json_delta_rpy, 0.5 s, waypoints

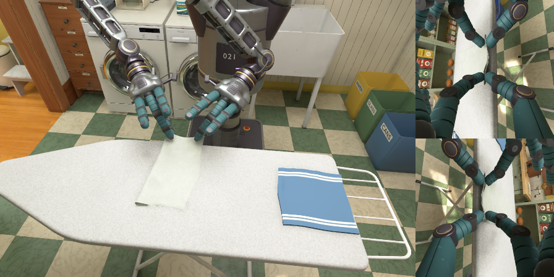R 568 -213 912, 67 54 -51, 60 0 80, 0, tips 0 -16 233, 37 164 207, 0 12 235, -37 163 208. L 567 -99 912, 66 -55 -50, -61 0 -80, 0, tips 0 15 232, 37 -156 213, 0 -12 235, -37 -156 213. Camera 1220 -24 1534, -71 -6 -70, -9 100 1

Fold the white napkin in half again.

{"right": {"position": {"x": 26.3, "y": 0.5, "z": 22.5}, "rotation": {"roll": -0.2, "pitch": 7.6, "yaw": 0.1}, "thumb": {"thumb_x": 0.0, "thumb_y": 28.6, "thumb_z": -13.5}, "index": {"index_x": 0.0, "index_y": -10.1, "index_z": 9.1}, "middle": {"middle_x": 0.0, "middle_y": -41.2, "middle_z": -22.3}, "ring": {"ring_x": 0.0, "ring_y": -9.0, "ring_z": 7.8}}, "left": {"position": {"x": 24.7, "y": 0.5, "z": 22.6}, "rotation": {"roll": 0.1, "pitch": 7.7, "yaw": -0.2}, "thumb": {"thumb_x": 0.0, "thumb_y": -29.1, "thumb_z": -15.0}, "index": {"index_x": 0.0, "index_y": 20.7, "index_z": 13.9}, "middle": {"middle_x": 0.0, "middle_y": 44.0, "middle_z": -25.0}, "ring": {"ring_x": 0.0, "ring_y": 20.8, "ring_z": 13.9}}}
